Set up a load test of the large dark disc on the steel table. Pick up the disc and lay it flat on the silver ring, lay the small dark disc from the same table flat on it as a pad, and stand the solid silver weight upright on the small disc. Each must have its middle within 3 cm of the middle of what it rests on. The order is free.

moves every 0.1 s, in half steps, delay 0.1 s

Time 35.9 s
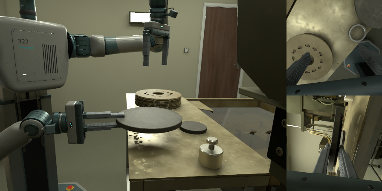C513 R487554396598498518502600500022e346595380 L515513460500600500437500422128e519483536

R484486553502490489500
R483488556503490490500
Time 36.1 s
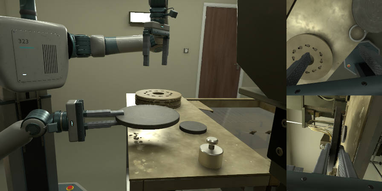C513 R486554401598498522502600500022e345595380 L515513460500600500437500422128e519483536

R483488556502490489500
R481488556502490489500
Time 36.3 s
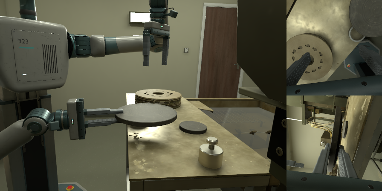C513 R485554405597498525502600501022e345595381 L515513460500600500437500422128e519483536

R483490556502490489500
R482490554502490489500
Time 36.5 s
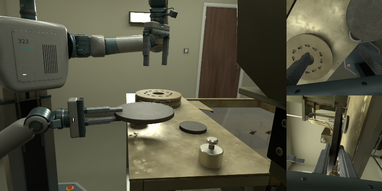C513 R484554410596497528503600500022e345595381 L515513460500600500437500422128e519483536

R484492553503490490500
R483492551503490490500
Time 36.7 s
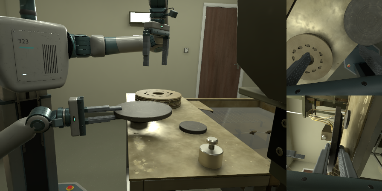C513 R483554415595497531503600500022e344596382 L515513460500600500437500422128e519483536

R484492549503490490500
R487492544505490490500
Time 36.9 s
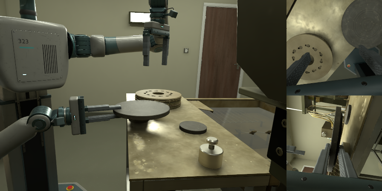C513 R481554419594498533502600500022e344596383 L515513460500600500437500422128e519483536

R487494539505492490500
R489494534505494490500
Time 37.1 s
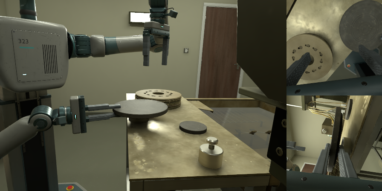C513 R480554423593497536503600501022e344596382 L515513461500600500437500422128e519483536

R490496530503496490500
R492490524
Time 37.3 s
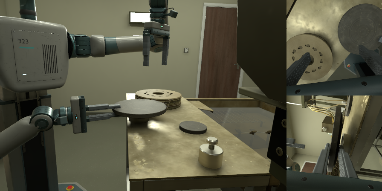C513 R480555425593498538502600501022e344596383 L515513460500600500437500422128e519483536

R494492517505496490500
R495496510
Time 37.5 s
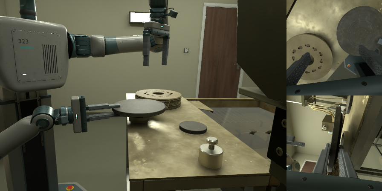C513 R479555427592498539502600500022e343596384 L515513460500600500437500422128e519483536

R496500506
R496504501
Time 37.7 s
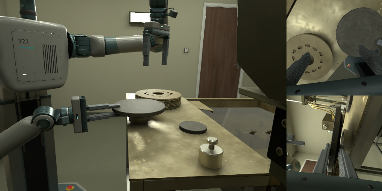C513 R479556428592497540503600501022e343596383 L515513461500600500437500422128e519483536

R496504501
R496502501
